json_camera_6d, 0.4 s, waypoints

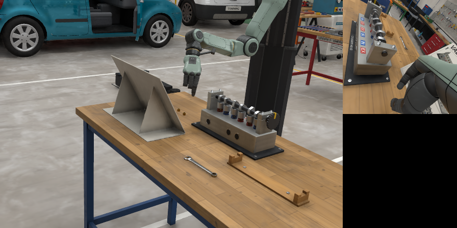R 103 -106 1900, -7 93 35, -9 35 -93, 13, tips 20 33 148, 21 79 149, 8 52 88, -13 49 79. Base. Camera 1549, 7 -93 -35
{"arm": {"position": [0.103, -0.106, 1.900], "rotation": [0.994, 0.093, -0.059, -0.088, 0.346, -0.934], "gripper": 0.013, "thumb": [0.020, 0.033, 0.148], "index": [0.021, 0.079, 0.149], "middle": [0.008, 0.052, 0.088], "ring": [-0.013, 0.049, 0.079]}, "base": [0.000, 0.000, 0.000]}

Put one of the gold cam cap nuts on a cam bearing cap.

{"arm": {"position": [0.069, -0.043, 1.953], "rotation": [0.937, -0.064, 0.344, 0.344, 0.350, -0.871], "gripper": 0.018, "thumb": [0.020, 0.031, 0.148], "index": [0.020, 0.082, 0.150], "middle": [0.008, 0.052, 0.089], "ring": [-0.013, 0.049, 0.079]}, "base": [0.000, 0.000, 0.000]}
